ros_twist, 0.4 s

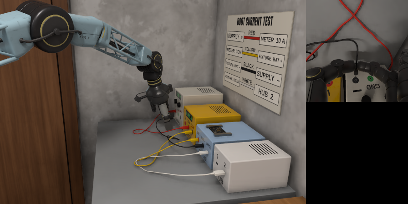R 1025 299 852, 33 6 -94, 33 93 17, 1, tips 0 -15 159, 30 106 172, 0 9 161, -30 95 177. Camera 390 -631 1261, 50 82 -28, 85 -52 0

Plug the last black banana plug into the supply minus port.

twist: {linear: {x: 0.025, y: -0.011, z: -0.002}, angular: {x: 0.01, y: 0.02, z: 0.02}}
gripper: {position: 0.000}
thumb: {thumb_x: 0.000, thumb_y: 0.000, thumb_z: 0.000}
index: {index_x: 0.000, index_y: 0.000, index_z: 0.000}
middle: {middle_x: 0.000, middle_y: 0.000, middle_z: 0.000}
ring: {ring_x: 0.000, ring_y: 0.000, ring_z: 0.000}
